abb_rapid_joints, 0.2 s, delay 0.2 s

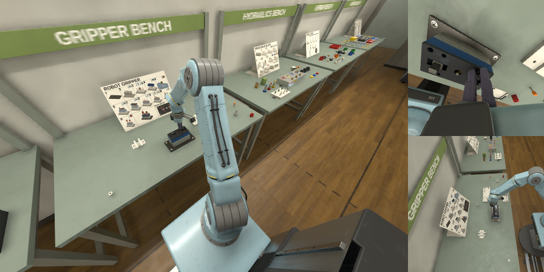R joints 26 37 17 99 -28 53 -58, 568 -129 97, 0 0 -100, 66 -75 0, 8. Torso joints 457. Base. Camera 2 135 665, 54 -42 -73, -62 -78 0
MoveAbsJ [25.9,37.2,17.0,99.4,-28.1,53.4,-57.7], vmax, fine, tool0;
g_MoveTo 7.6;
Set_torso [457.0];
Set_base [0.0,0.0,0.0];

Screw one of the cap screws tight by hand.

MoveAbsJ [16.9,36.4,4.1,99.1,-16.9,51.9,-16.8], vmax, fine, tool0;
g_MoveTo 0.0;
